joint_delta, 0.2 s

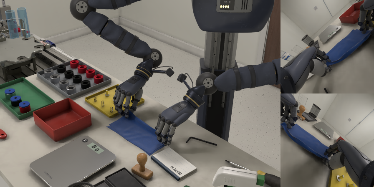R joints 43 74 -113 133 -22 -92 135, 315 -365 23, 27 -16 -95, 75 -59 31, 13, tips 15 35 124, 21 62 127, 4 63 125, -14 62 123, -30 65 111. L joints 55 -1 -94 79 -159 40 -131, 451 -233 23, 10 -20 -97, -57 79 -22, 12, tips 15 -34 124, 21 -60 126, 4 -61 125, -14 -61 122, -30 -65 111. Torso joints 840. Camera 1474 -232 788, -86 -7 -51, -7 100 -1

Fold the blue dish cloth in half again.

R506511504520515505490531t499481500i500514498m500512500r502510499l501510499 L503507508521516522489531t500516500i500484499m500486501r500485500l501490499 T501
